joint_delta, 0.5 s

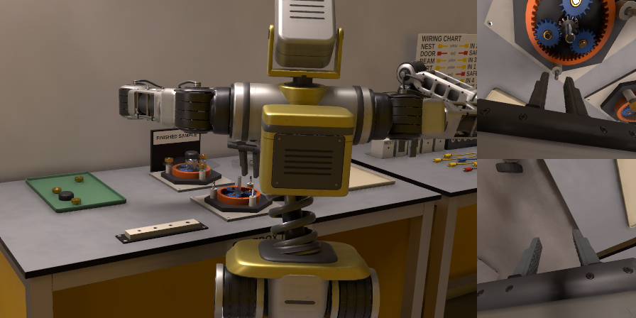R joints 75 72 -60 116 -89 107 -62, 374 -336 1013, 0 -4 -100, 97 24 -1, 50. L joints 83 36 -88 117 75 -84 52, 401 82 929, 17 -10 -98, 49 87 0, 25. Torso joints 408. Base. Camera -1326 172 1409, 97 -3 -25, -2 -100 4

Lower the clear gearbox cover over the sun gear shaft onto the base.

R499414470382398478272500 L585609563577667405466500 T499 B500500500
